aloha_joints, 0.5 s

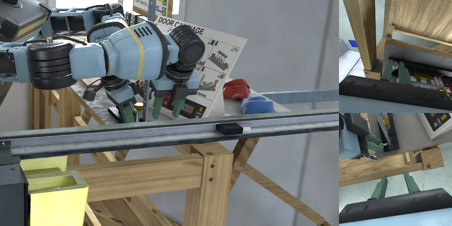R joints 125 32 -90 64 -63 96 -84, 594 -198 108, -18 33 -93, 88 48 0, 45. L joints 127 -11 -99 77 82 -92 117, 494 -106 38, 33 19 -92, -48 88 0, 17. Torso joints 408. Base. Camera 674 -1553 555, -5 95 -31, 99 8 8
[2.211, -0.197, -1.721, 1.349, 1.431, -1.612, 2.037, 0.15, 2.183, 0.558, -1.565, 1.113, -1.108, 1.669, -1.468, 0.41, 0.408, 0.000, 0.000, 0.000]

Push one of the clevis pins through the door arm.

[2.209, -0.191, -1.722, 1.341, 1.427, -1.608, 2.023, 0.00, 2.183, 0.558, -1.565, 1.112, -1.108, 1.669, -1.468, 0.41, 0.408, 0.000, 0.000, 0.000]
